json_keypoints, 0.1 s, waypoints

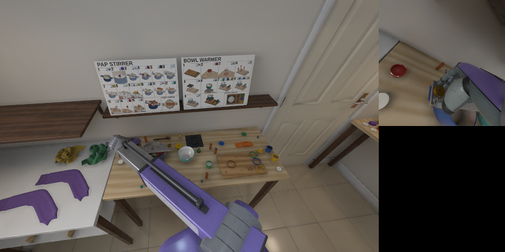R 733 208 107, -1 0 -100, 78 -62 0, 28, tips 15 25 122, 24 68 123, 6 68 123, -8 28 65, -17 31 56. Base. Camera 31 137 892, 66 -31 -69, -43 -90 0
{"arm": {"points": [733.6, 208.9, 227.2, 714.1, 223.2, 107.3, 751.5, 193.6, 107.1], "thumb": [14.6, 25.1, 121.6], "index": [23.5, 67.7, 122.5], "middle": [5.7, 67.8, 122.8], "ring": [-7.7, 28.4, 65.1], "little": [-16.9, 31.0, 56.3]}, "base": [0.0, 0.0, 0.000]}

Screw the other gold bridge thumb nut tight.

{"arm": {"points": [733.2, 208.9, 226.8, 708.6, 214.3, 106.9, 756.2, 202.5, 106.7], "thumb": [14.7, 24.5, 121.7], "index": [23.5, 68.1, 122.6], "middle": [5.7, 69.5, 122.8], "ring": [-8.2, 29.4, 71.3], "little": [-17.9, 31.5, 61.9]}, "base": [0.5, 0.0, 0.000]}
